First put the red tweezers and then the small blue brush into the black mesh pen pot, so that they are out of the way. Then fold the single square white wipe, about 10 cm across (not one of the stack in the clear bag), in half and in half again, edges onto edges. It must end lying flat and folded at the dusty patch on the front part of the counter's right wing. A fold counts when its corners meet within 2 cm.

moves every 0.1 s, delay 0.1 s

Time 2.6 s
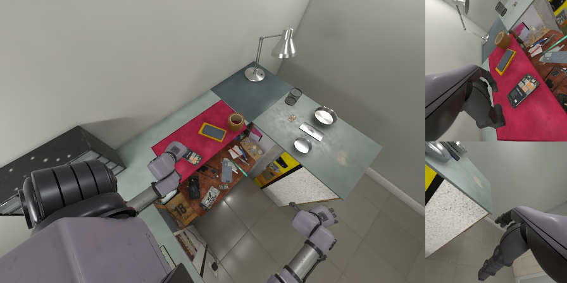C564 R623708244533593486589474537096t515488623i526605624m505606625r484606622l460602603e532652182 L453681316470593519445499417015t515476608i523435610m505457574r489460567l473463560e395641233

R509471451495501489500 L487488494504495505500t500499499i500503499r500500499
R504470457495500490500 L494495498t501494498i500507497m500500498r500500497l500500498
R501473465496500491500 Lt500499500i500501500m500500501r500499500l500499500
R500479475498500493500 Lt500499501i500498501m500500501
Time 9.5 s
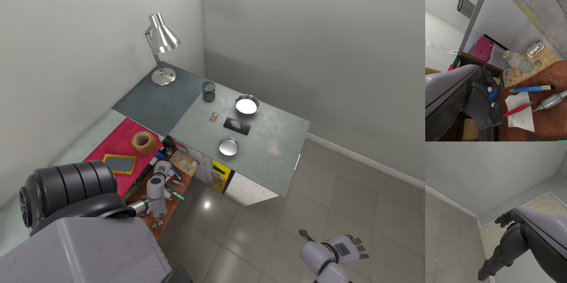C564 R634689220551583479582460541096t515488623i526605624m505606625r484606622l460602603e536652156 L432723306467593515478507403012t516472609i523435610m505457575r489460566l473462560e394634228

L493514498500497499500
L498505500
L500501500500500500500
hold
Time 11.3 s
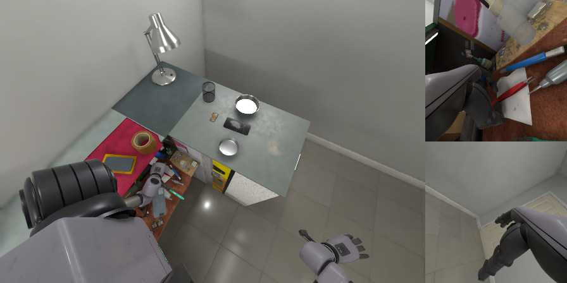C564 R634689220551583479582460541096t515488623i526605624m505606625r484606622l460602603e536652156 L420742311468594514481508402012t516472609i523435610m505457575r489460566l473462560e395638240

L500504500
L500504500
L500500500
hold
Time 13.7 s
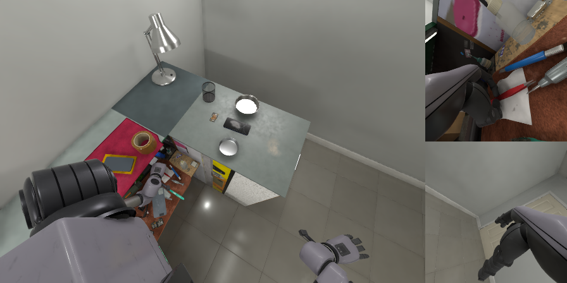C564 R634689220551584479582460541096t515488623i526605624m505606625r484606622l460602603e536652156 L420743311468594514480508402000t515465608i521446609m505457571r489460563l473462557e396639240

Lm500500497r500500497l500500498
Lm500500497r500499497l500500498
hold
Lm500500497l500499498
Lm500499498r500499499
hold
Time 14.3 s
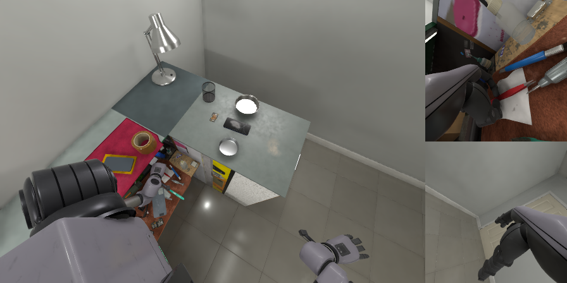C564 R634689220551583479582460541096t515488623i526605624m505606625r484606622l460602603e536652156 L420743311468594514480508402000t515465608i521446609m505456566r488459558l473462553e396639240

hold
L501496499m500500499l500499499
L502492498
L504489497
L508487496t501497499i500503499m500500501l500500501
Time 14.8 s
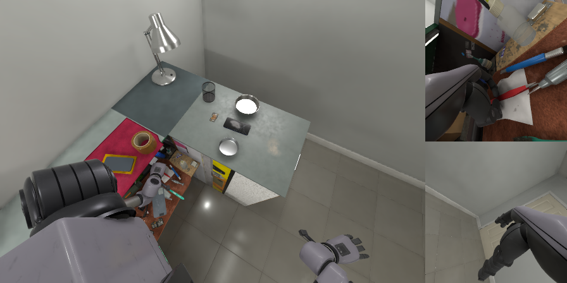C564 R634689220551584479582460541096t515488623i526605624m505606625r484606622l460602603e536652156 L421741310468594514481508402000t515465608i521447609m505456564r488458558l472461552e395638239

L515481492i500502499m500500502r500500501
L521476488m500500503r500500502l500500502
L521476488
L517480490i500502499
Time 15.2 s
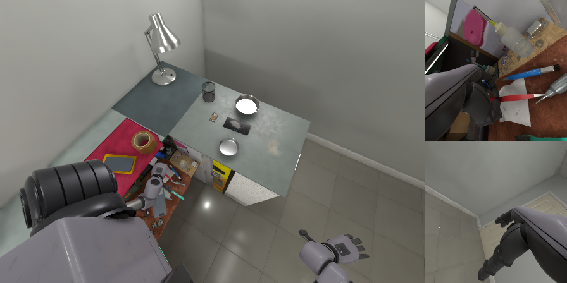C564 R634689220551583479582460541096t515488623i526605624m505606625r484606622l460602603e536652156 L426733307468594514480508402000t514464609i521448609m505456566r488458558l472461553e394636233

L510489495
hold
L500500500
hold
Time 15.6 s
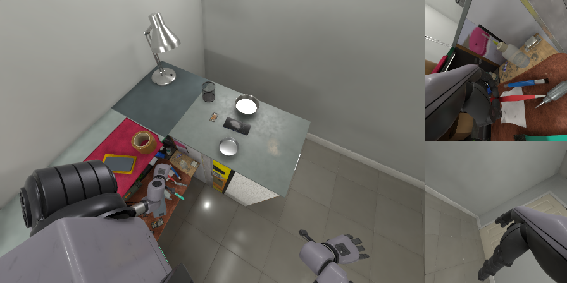C564 R634689220551583479582460541096t515488623i526605624m505606625r484606622l460602603e536652156 L431728305468594514481508402000t515464609i521448609m505456567r488458559l472461554e396635229

L501498500
L505491498499500503500
L510483496498501506500
L513479495498502507500
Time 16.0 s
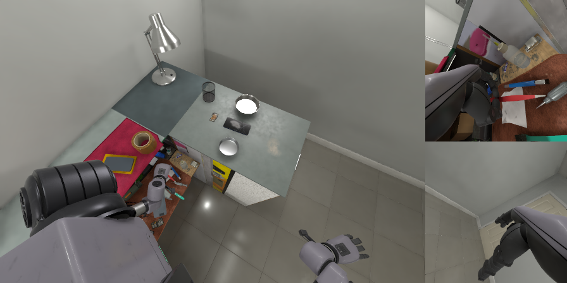C564 R633689220551584479582460541096t515488623i526605624m505606625r484606622l460602603e536652156 L432726305466593514480507402000t515464608i521448609m505456567r488458559l472461554e396635228

L513478495498502507500
L512479495498501507500
L511482496498501506500
L507489497498500504500
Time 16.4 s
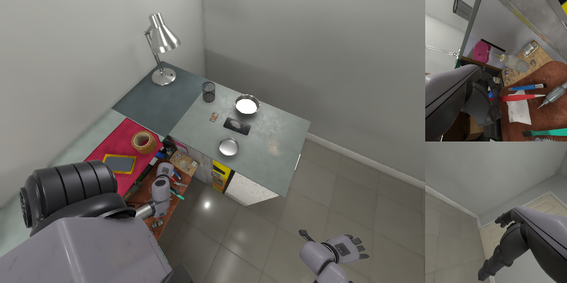C564 R634689220551583479582460541096t515488623i526605624m505606625r484606622l460602603e536652156 L437717302457590512478502403000t515464608i521448609m505456567r488458559l472461554e401636222

hold
hold
L500500501
hold
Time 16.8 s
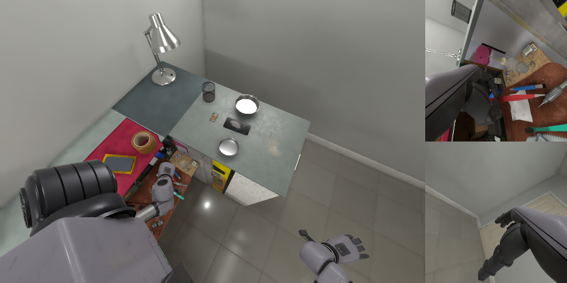C564 R634689220551583479582460541096t515488623i526605624m505606625r484606622l460602603e536652156 L438714302454588510478500403000t515464608i521449609m505456567r488458559l472461554e403637220

hold
hold
L501500500
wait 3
L501485500501502500500
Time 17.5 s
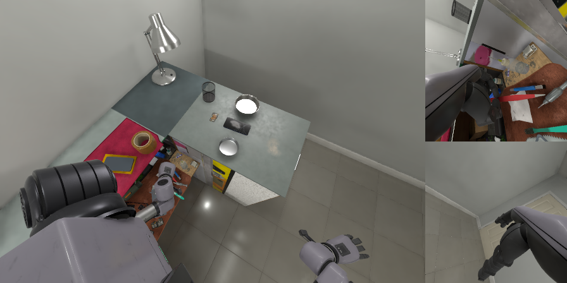C564 R634689220551583479582460541096t515488623i526605624m505606625r484606622l460602603e536652156 L439714302454588510478500403000t515464608i521449609m505456567r488458559l472461554e404637220

L503470500501504500500
L504459501500505500500
L505456504500505501500
L505452509501506502500
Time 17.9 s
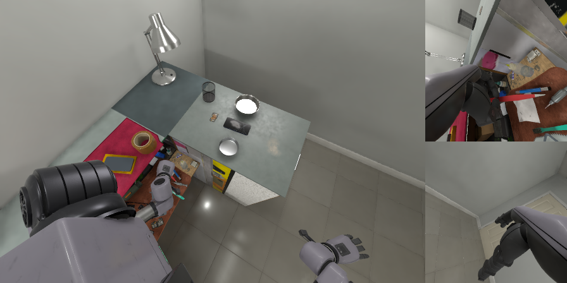C564 R634689220551584479582460541096t515488623i526605624m505606625r484606622l460602603e536652156 L440704302455588513473500404000t515464608i521449609m505456567r488458560l472461554e402634217

L505454512501506503500
L505455515501506503500
L505454518501506504500
L505457520502506504500
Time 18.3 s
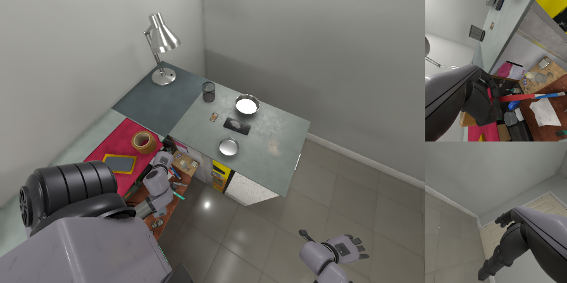C564 R634689220551584479582460541096t515488623i526605624m505606625r484606622l460602603e536652156 L442684307454587518464501407000t515463608i521449609m505456567r488458560l472461554e400633217

L508459523502505504500
L512466529502505504500
L516473535502505505500
L518481539503504505500
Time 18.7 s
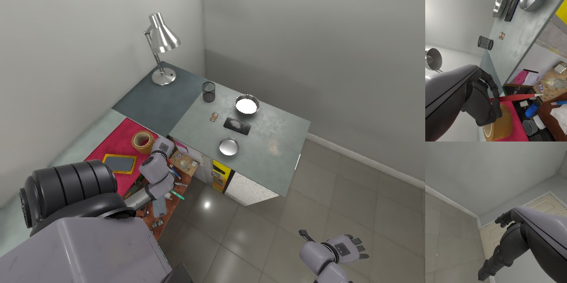C564 R634689220551583479582460541096t515488623i526605624m505606625r484606622l460602603e536652156 L445667317451584524457501410000t515463608i521449609m505456567r488458560l472461554e398638231

L521486541503504505500
L522489542503504505500
L522489543503504505500
L521489543503504504500
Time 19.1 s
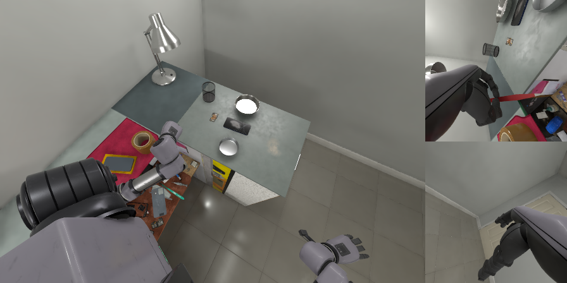C564 R634689220551583479582460541096t515488623i526605624m505606625r484606622l460602603e536652156 L453660334447579531451501413000t515463608i521449609m505456567r488458559l472461554e404645254

L521489542503505504500
L521489542503505504500t501497499i500502500l500501501
L522489542503504504500i500502499l500501500
L522489542503504504500i500503499m500500499
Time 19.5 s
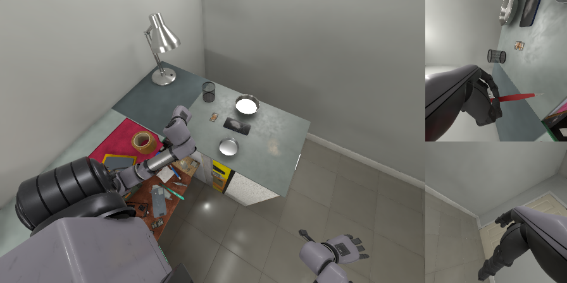C564 R634689220551583479582460541096t515488623i526605624m505606625r484606622l460602603e536652156 L462655353444574537446501416000t515463608i521449609m505456567r488458560l473461554e414648273

L522489542503505504500t501497499i500503499r500500499l500499499
L522490543504505505500i500503499m500500498r500500498l500499499
L522491543505505505500t501497499l500499499
L495502489499499498500i500503499l500500499
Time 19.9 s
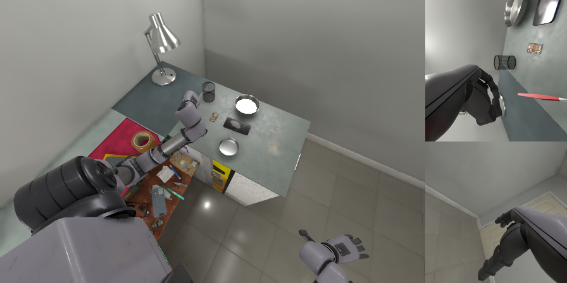C564 R633689220551583479582460541096t515488623i526605624m505606625r484606622l460602603e536652156 L471650371441569543441500419000t516461608i521451609m505456566r488458559l472461553e427647286

L485506471m500500499l500500499
Lt500496499r500499500
L501500500500500500500i500503498
hold
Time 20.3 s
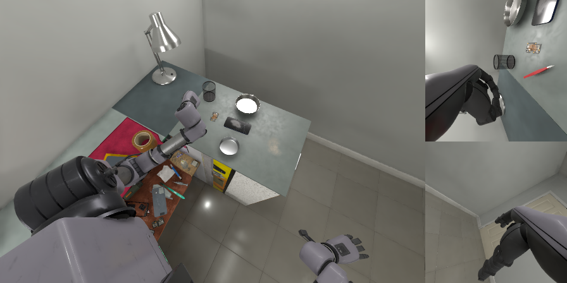C565 R633689219551584479582460541096t515488623i526605624m505606625r484606622l460602603e536652156 L469651368442570542441500419000t516461608i521451609m505456565r488458558l472461552e424647285

L501504501498501498500
L503515507492504492500t501501499i500497499m500500503r500501502l500501502
L507526515486508486500t500508501i501489500m500501507r500501505l500501505
L510536520480511480500t500511501i501485501m500501508r500501505l500500505
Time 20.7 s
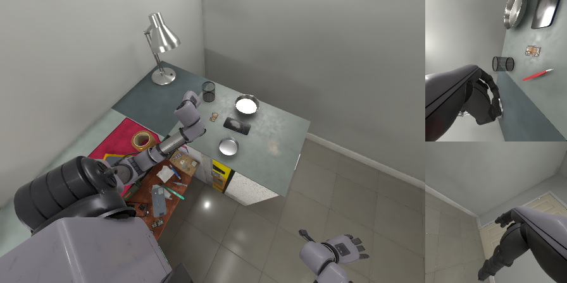C564 R634689220551583479582460541096t515488623i526605624m505606625r484606622l460602603e536652156 L471653370447574540439499421000t515461608i521451609m505456565r488458558l472461553e421646287

L512543522476513476500t500510501i501487501m500500507r500501505l500501505
L512544523475513475500t500506500r500501504
L512541522476512475500r500501503
L510532518481509479500
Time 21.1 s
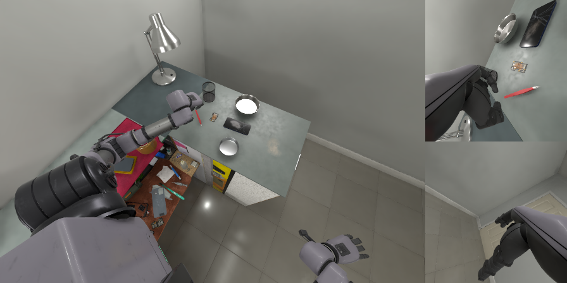C564 R633689220551584479582460541096t515488623i526605624m505606625r484606622l460602603e536652156 L476671378478596519426496433011t515471609i522435609m505456574r489459564l473462559e407631301

L507522513487507485500
L503511507494504492500
L501503502
hold
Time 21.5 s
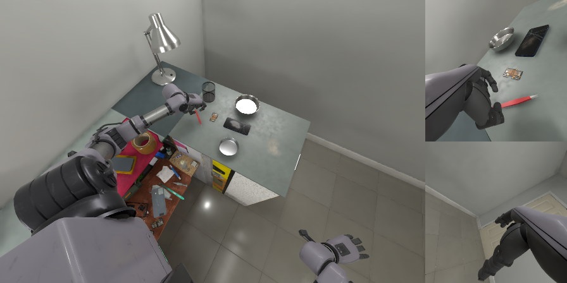C564 R634689220551583479582460541096t515488623i526605624m505606625r484606622l460602603e536652156 L480681383500600501419500442012t515472609i523435609m505456574r489460566l473462559e408627307

hold
hold
L499510502
L498519503
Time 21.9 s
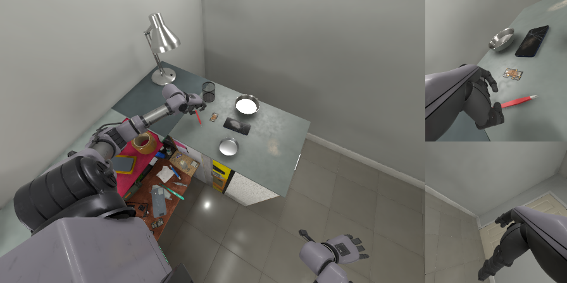C564 R634689220551584479582460541096t515488623i526605624m505606625r484606622l460602603e536652156 L480682383500600501419501442012t515472609i523435609m505456574r489460566l473462559e408627307

L499522502500499499500
L499518502
L499516501
L499513501
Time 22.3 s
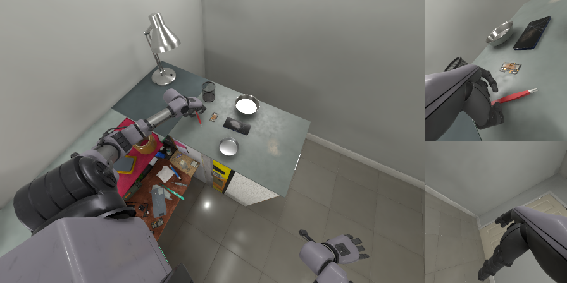C564 R634689220551583479582460541096t515488623i526605624m505606625r484606622l460602603e536652156 L480690384501600501419501441012t515472609i523435609m505456574r489460566l473462559e412631305

L500508500
L500503500
hold
hold
hold
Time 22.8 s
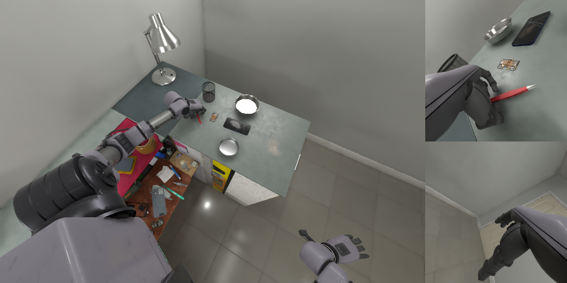C564 R634689220551584479582460541096t515488623i526605624m505606625r484606622l460602603e536652156 L480693384501600501419501441012t515472609i523435609m505456574r489460566l473462559e414633304

hold
hold
L499499500
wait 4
L500502500
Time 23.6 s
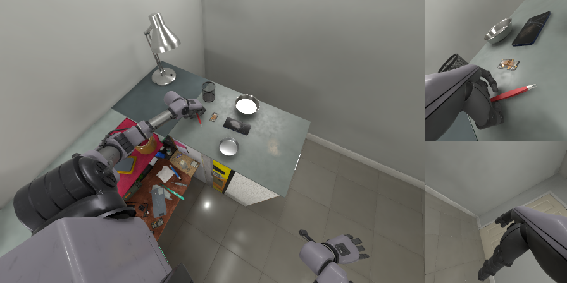C564 R634689220551583479582460541096t515488623i526605624m505606625r484606622l460602603e536652156 L479693384501600501419501441012t515472609i523435609m505456574r489460566l473462559e413632304

L500504500
L500504500
L500504500
L500500500
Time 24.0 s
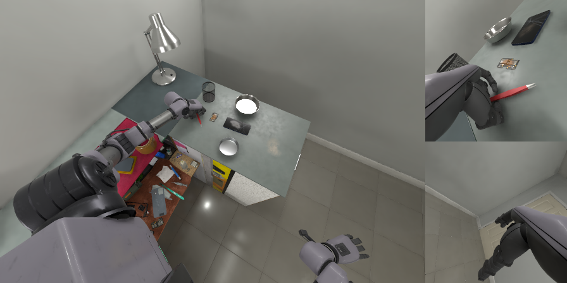C564 R634689220551583479582460541096t515488623i526605624m505606625r484606622l460602603e536652156 L479694384501600501419502441012t515472608i523435609m505456574r489460566l473462559e414633304

hold
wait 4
Lt500495500i500503500
L502500500t500494500i499504500
Lt500494500i499504500
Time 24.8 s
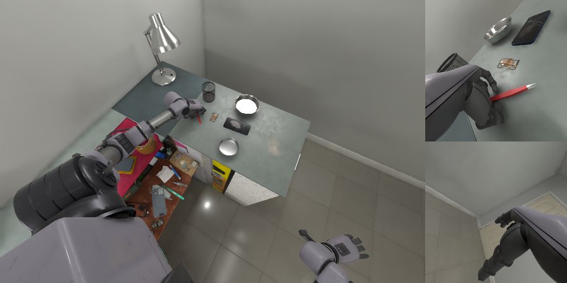C564 R634689220551583479582460541096t515488623i526605624m505606625r484606622l460602603e536652156 L479694384501600501419501441011t515472608i523435609m505456574r489460566l473462559e414633304

Lt500497500i499504500
Li499504500
Lt500499500i499504500
Lt500498500i499505500
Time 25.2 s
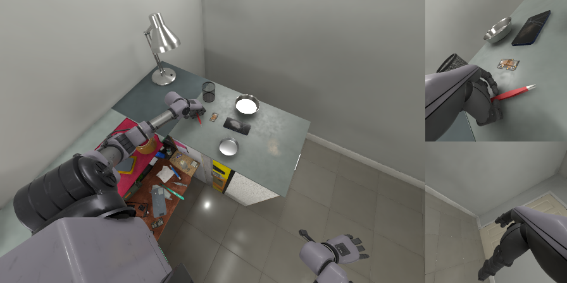C564 R634689220551583479582460541096t515488623i526605624m505606625r484606622l460602603e536652156 L480694384501600501419501441003t515466608i522441609m505456574r489460566l473462559e414633304

Lt500497500i500505500
Lt500496500i499505500
L500501500t500500499i500501499
Lt501497498i500503498m500500498r500500498l500500499
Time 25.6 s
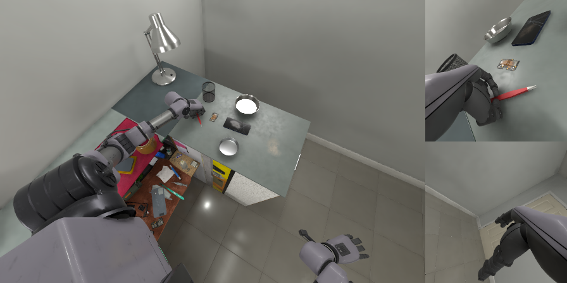C564 R634689220551583479582460541096t515488623i526605624m505606625r484606622l460602603e536652156 L480694384501600501419501441000t515464609i522445610m505456574r489460566l473462559e414633304

Li500503497m500500497r500500497l500500497
Lt501496498i500504498
Lm500500497r500500497
Lm500500497r500500497l500500498
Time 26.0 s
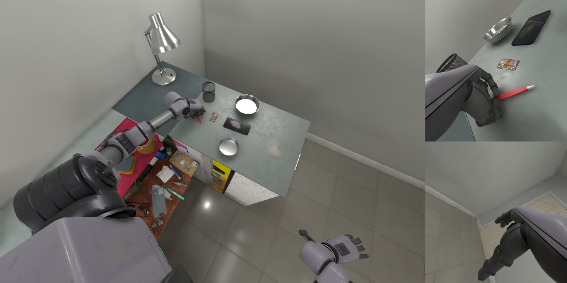C564 R634689220551583479582460541096t515488623i526605624m505606625r484606622l460602603e536652156 L480694384501600501419501441000t515465608i522445609m505456572r489460563l473462557e414633304

Lm500500497l500500498
Lm500500497r500500497l500500498
L500499500
L500496500m500500497r500499498l500499498
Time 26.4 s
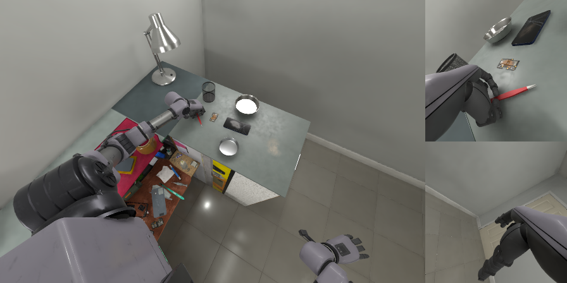C564 R634689220551583479582460541096t515488623i526605624m505606625r484606622l460602603e536652156 L480694384501600501419501441000t515465608i522445609m505456568r489460560l473462555e414633304

L500493500
L500490500t501496499m500499497r500499499
L500488500r500499499l500499499
L500485501
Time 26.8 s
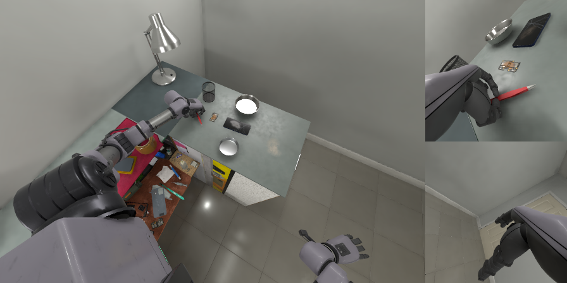C564 R634689220551584479582460541096t515488623i526605624m505606625r484606622l460602603e536652156 L480691384501600501419501441000t515464608i521446609m505456565r488459558l473461553e413632304

L500487500
L500493500
hold
hold
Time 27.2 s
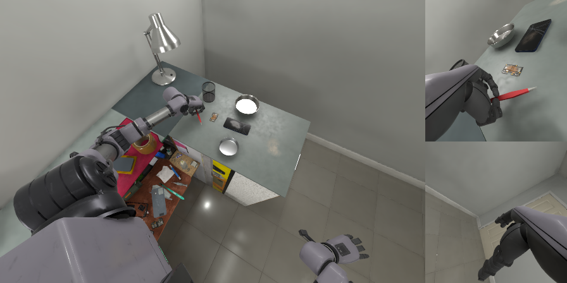C564 R634689220551584479582460541096t515488623i526605624m505606625r484606622l460602603e536652156 L480686384501600501419501441000t515463608i521446609m505455564r488458557l472461552e411630306

hold
L502485502505500503500
L504470504511499506500
L506461508515498509500
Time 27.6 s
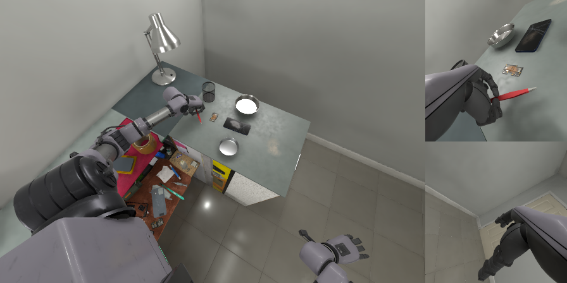C564 R634689220551583479582460541096t515488623i526605624m505606625r484606622l460602603e536652156 L480684384500600503419502441000t515463608i521446609m505455564r488458557l472461552e410629306

L507460512517498510500
L508460518518499510500
L507463523518498511500
L507466528517498511500
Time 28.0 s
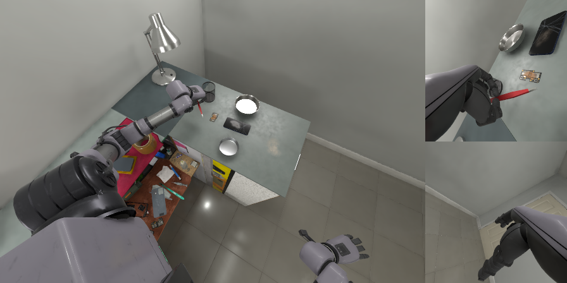C564 R634689220551583479582460541096t515488623i526605624m505606625r484606622l460602603e536652156 L482668390486595526420505440000t515463608i521446609m505455564r488458557l472461552e413630306

L508468530517498512500
L507471531517498512500
L508472533518498512500
L511477536518498512500
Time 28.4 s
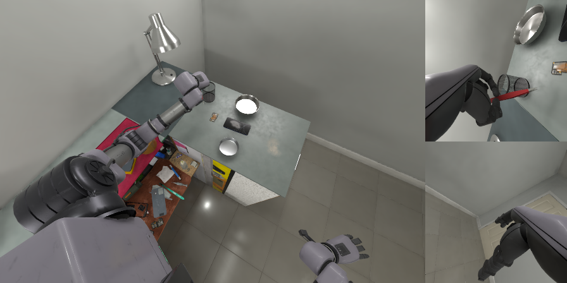C564 R634689220551583479582460541096t515488623i526605624m505606625r484606622l460602603e536652156 L484653403470583548421507439000t515463608i521446609m505455564r488458557l472461552e427635308

L514484538518498513500
L518492540518498514500
L521498539517499514500
L519502533514500512500
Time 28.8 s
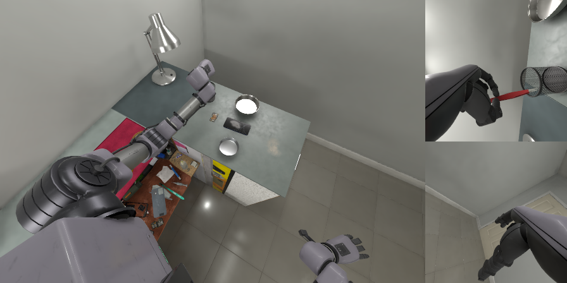C564 R634689220551583479582460541096t515488623i526605624m505606625r484606622l460602603e536652156 L489645420455562565422508438000t515463608i521447609m505455564r488458557l472461552e448635310

L516503525511500510500
L509503514507500506500t500498499i500502499
Lt499501501i500499502m500501510r500502509l501502508
L499500498499500499500t500497502i500502502
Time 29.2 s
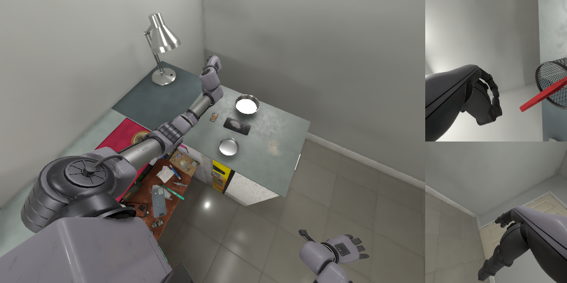C564 R634689220551583479582460541096t515488623i526605624m505606625r484606622l460602603e536652156 L495644431447544572422506438000t516461607i521449608m505455564r488458557l472461552e461630313

Lt500497501m500501509
Lt500496500l500500502
Lt501497498i500503498m500501500r500500499l500500499
Lt501495497i500506496m500500497r500500497l500500497
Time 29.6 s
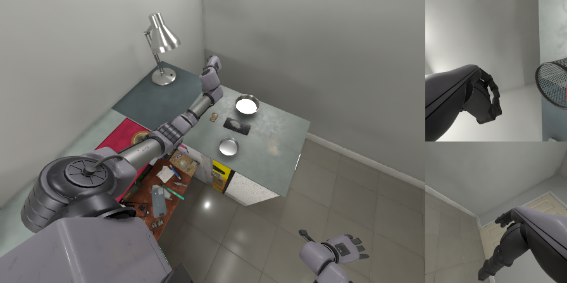C564 R634689220551584479582460541096t515488623i526605624m505606625r484606622l460602603e536652156 L495644431447545572422506438000t515460609i521449610m505456574r489460566l473463560e461630313

L498501496t501496498i500505497
L494503484498499498500t500502499i500498499m500500499r500500499l500500499
L488506470496497497500t500510501i501489500m500500502r500500502l500500502
L484509459495496496500t500515501i501484500
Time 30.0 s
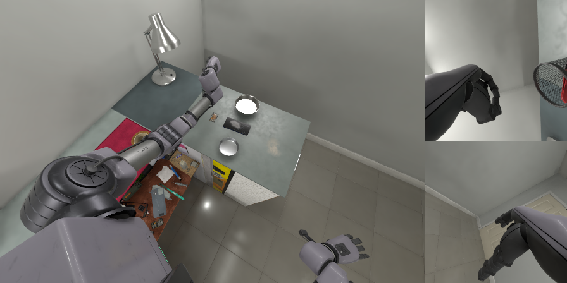C564 R634689220551584479582460541096t515488623i526605624m505606625r484606622l460602603e536652156 L494645428447546571422507438000t515459608i521450610m505457572r489460563l473463557e458632311

L482510453494496494500r500500502
L481510451493495494500i501492500m500500501
L481510451493495494500t500503499
L481510450494495494500t500501499
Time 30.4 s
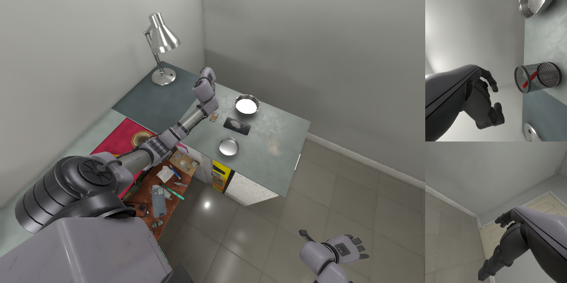C564 R634689220551584479582460541096t515488623i526605624m505606625r484606622l460602603e536652156 L487649409447556564426507433013t515474609i523434609m505457574r489460566l473463559e445641302

L480510450494495495500
L481510451493495495500
L481511450493494494500
L481511450493494494500
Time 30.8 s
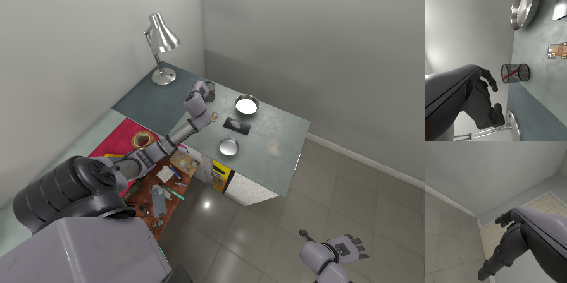C564 R634689220551584479582460541096t515488623i526605624m505606625r484606622l460602603e536652156 L479653387449565556431507428015t515474608i523433609m505457574r489460566l473463559e430646291

L480511451493495494500
L480510450493495494500
L480510450493495494500
L481511449493495494500
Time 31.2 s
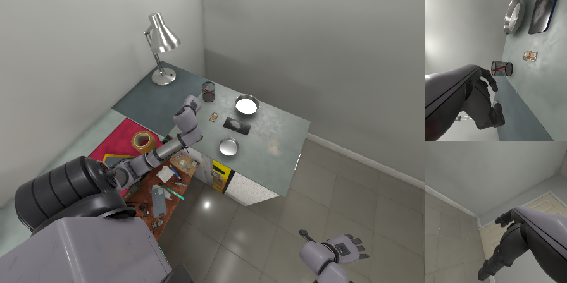C564 R634689220551584479582460541096t515488623i526605624m505606625r484606622l460602603e536652156 L471658366451574546437507423015t515474608i523433609m505457574r489460566l473463559e417647279

L481511450493495494500
L480511451493495494500
L480511450493495495500
L480511450493495495500
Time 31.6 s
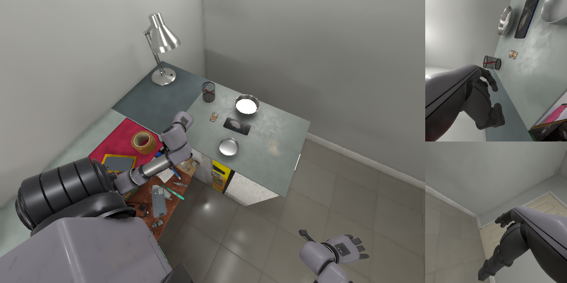C564 R634689220551584479582460541096t515488623i526605624m505606625r484606622l460602603e536652156 L463663344456582536443505418015t515474608i523433609m505457574r489460566l473463559e406646264

L481512451493495494500
L481515452493495494500
L481521456494494494500
L483532463495493495500
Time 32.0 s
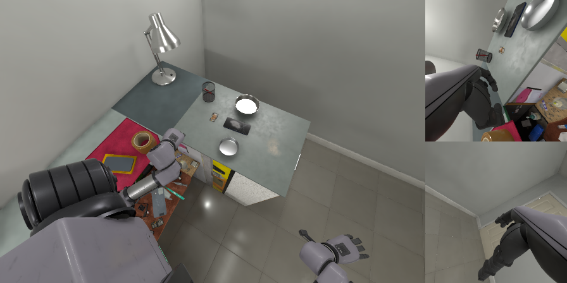C564 R633689220551584479582460541096t515488623i526605624m505606625r484606622l460602603e536652156 L455668323461589525449501414015t515474608i523433609m505457574r489460566l473463559e400642241

L485541471497494496500
L487547477498494496500
L488550480498494496500
L488551486498494495500
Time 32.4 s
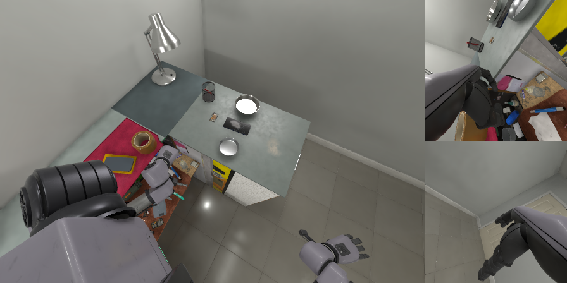C564 R634689220551584479582460541096t515488623i526605624m505606625r484606622l460602603e536652156 L449684309465592517457500410015t515474608i523433609m505457574r489460566l473463559e398634222

L487551492499496495500
L486551501500499495500
L486551506501502495500
L486551510501503494500
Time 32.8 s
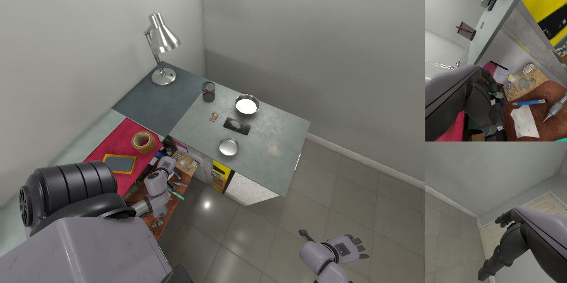C564 R634689220551584479582460541096t515488623i526605624m505606625r484606622l460602603e536652156 L444706305470595513462501407015t515474608i523433609m505457574r489460566l473463559e395632223

L487547511501503494500
L490537509501502496500
L493525506501501497500
L497512503
